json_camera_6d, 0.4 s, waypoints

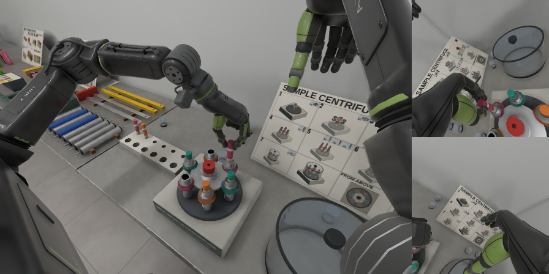R 173 -108 333, 2 78 62, 67 -48 57, 96, tips 15 -12 123, 21 106 124, 4 106 125, -13 107 122, -28 104 102. L 64 16 501, 6 79 61, -99 -1 11, 9, tips 15 -33 124, 23 -56 125, 7 -58 125, -10 -43 56, -22 -42 51. Base. Camera 550, -3 -78 -62
{"right": {"position": [0.173, -0.108, 0.333], "rotation": [-0.742, -0.403, 0.536, 0.670, -0.475, 0.570], "gripper": 0.096, "thumb": [0.015, -0.012, 0.123], "index": [0.021, 0.106, 0.124], "middle": [0.004, 0.106, 0.125], "ring": [-0.013, 0.107, 0.122], "little": [-0.028, 0.104, 0.102]}, "left": {"position": [0.064, 0.016, 0.501], "rotation": [-0.090, 0.615, -0.784, -0.994, -0.010, 0.107], "gripper": 0.009, "thumb": [0.015, -0.033, 0.124], "index": [0.023, -0.056, 0.125], "middle": [0.007, -0.058, 0.125], "ring": [-0.010, -0.043, 0.056], "little": [-0.022, -0.042, 0.051]}, "base": [0.000, 0.000, 0.000]}

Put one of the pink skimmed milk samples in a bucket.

{"right": {"position": [0.173, -0.108, 0.333], "rotation": [-0.742, -0.402, 0.537, 0.670, -0.475, 0.570], "gripper": 0.096, "thumb": [0.015, -0.012, 0.123], "index": [0.021, 0.106, 0.124], "middle": [0.004, 0.106, 0.125], "ring": [-0.013, 0.107, 0.122], "little": [-0.028, 0.104, 0.102]}, "left": {"position": [0.065, 0.038, 0.519], "rotation": [-0.091, 0.616, -0.782, -0.994, -0.010, 0.108], "gripper": 0.000, "thumb": [0.015, -0.047, 0.120], "index": [0.022, -0.050, 0.123], "middle": [0.006, -0.051, 0.122], "ring": [-0.010, -0.043, 0.055], "little": [-0.021, -0.041, 0.052]}, "base": [0.000, 0.000, 0.000]}
